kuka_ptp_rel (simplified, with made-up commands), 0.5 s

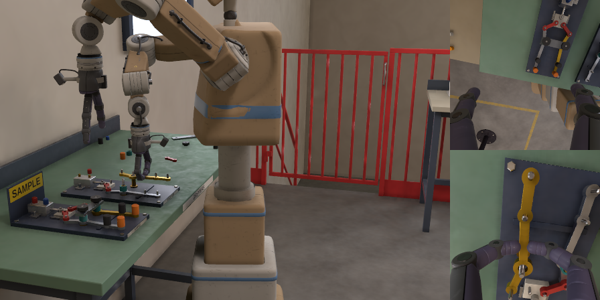R joints 89 -4 -113 98 -68 -3 110, 292 -57 901, -2 -2 -100, 15 99 -2, 7, tips 0 -14 130, 0 10 131. L joints 142 42 -126 117 -75 33 -112, 338 316 1152, 0 0 -100, 0 -100 0, 126, tips 0 75 146, 0 -74 147. Torso joints 590. Base. Camera -13 1616 1472, 3 -96 -27, -100 -3 0

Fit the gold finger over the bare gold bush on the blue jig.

R: PTP_REL {A1 -1.75, A2 -0.33, A3 -1.22, A4 -1.71, A5 1.00, A6 -1.19, A7 -1.26}
R: GRIP(0.0)
L: PTP_REL {A1 -0.03, A2 -0.03, A3 -0.01, A4 -0.06, A5 0.01, A6 0.00, A7 -0.03}
